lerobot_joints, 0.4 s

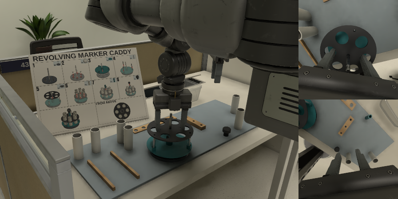R joints 106 40 -114 121 -72 4 125, 450 -270 955, -1 0 -100, 70 -71 -1, 40. L joints 89 -5 -112 93 -68 -2 150, 443 -16 849, 0 0 -100, -61 -79 0, 69. Torso joints 752. Base. Camera -41 581 1268, 64 -66 -39, -71 -70 3
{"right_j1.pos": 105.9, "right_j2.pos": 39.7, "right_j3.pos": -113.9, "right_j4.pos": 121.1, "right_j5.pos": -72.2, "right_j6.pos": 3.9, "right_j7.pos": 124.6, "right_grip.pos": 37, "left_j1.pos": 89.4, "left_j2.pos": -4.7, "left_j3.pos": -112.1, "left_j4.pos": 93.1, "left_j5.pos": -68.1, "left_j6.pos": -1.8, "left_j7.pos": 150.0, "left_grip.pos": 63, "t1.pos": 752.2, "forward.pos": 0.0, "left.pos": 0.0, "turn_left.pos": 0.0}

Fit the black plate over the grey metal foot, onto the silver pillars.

{"right_j1.pos": 105.9, "right_j2.pos": 39.7, "right_j3.pos": -113.9, "right_j4.pos": 121.1, "right_j5.pos": -72.2, "right_j6.pos": 3.9, "right_j7.pos": 124.6, "right_grip.pos": 37, "left_j1.pos": 88.3, "left_j2.pos": -4.8, "left_j3.pos": -112.8, "left_j4.pos": 92.2, "left_j5.pos": -67.5, "left_j6.pos": -2.7, "left_j7.pos": 149.3, "left_grip.pos": 54, "t1.pos": 752.2, "forward.pos": 0.0, "left.pos": 0.0, "turn_left.pos": 0.0}
